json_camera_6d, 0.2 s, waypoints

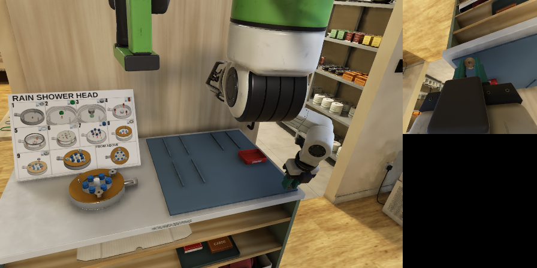R 309 177 920, -13 67 73, -98 1 -19, 23. Base. Camera 1463, 7 -88 -47
{"arm": {"position": [0.309, 0.177, 0.920], "rotation": [0.134, 0.739, -0.660, -0.982, 0.011, -0.188], "gripper": 0.023}, "base": [0.000, 0.000, 0.000]}

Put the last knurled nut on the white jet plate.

{"arm": {"position": [0.304, 0.160, 0.950], "rotation": [0.180, 0.229, -0.957, -0.983, 0.014, -0.182], "gripper": 0.020}, "base": [-0.001, 0.000, 0.000]}
